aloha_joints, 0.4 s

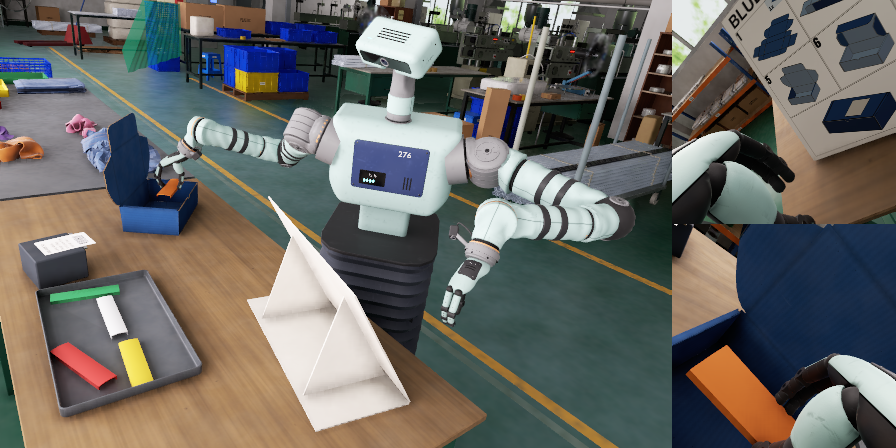R joints -49 24 72 120 75 -91 57, 13 -662 913, -1 0 -100, 25 -97 0, 35, tips 13 15 104, 18 62 105, 4 62 105. L joints 56 73 -48 129 78 -78 71, 461 192 942, 0 0 -100, -93 38 0, 32, tips 12 -17 104, 18 -61 105, 4 -62 105. Torso joints 230. Base. Camera 1299 93 1462, -90 -16 -40, -22 97 10
[0.982, 1.273, -0.845, 2.246, 1.354, -1.363, 1.247, 0.40, 0.012, -0.017, 0.104, 0.018, -0.061, 0.105, 0.004, -0.062, 0.105, -0.854, 0.422, 1.254, 2.098, 1.308, -1.590, 1.002, 0.43, 0.013, 0.015, 0.104, 0.018, 0.062, 0.105, 0.004, 0.062, 0.105, 0.230, 0.000, 0.000, 0.000]

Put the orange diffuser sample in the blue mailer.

[0.982, 1.273, -0.845, 2.246, 1.354, -1.363, 1.247, 0.39, 0.013, -0.017, 0.104, 0.017, -0.062, 0.105, 0.004, -0.062, 0.105, -0.825, 0.380, 1.230, 2.067, 1.254, -1.537, 0.933, 0.25, 0.014, 0.031, 0.101, 0.017, 0.051, 0.103, 0.004, 0.056, 0.104, 0.230, 0.000, 0.000, 0.000]
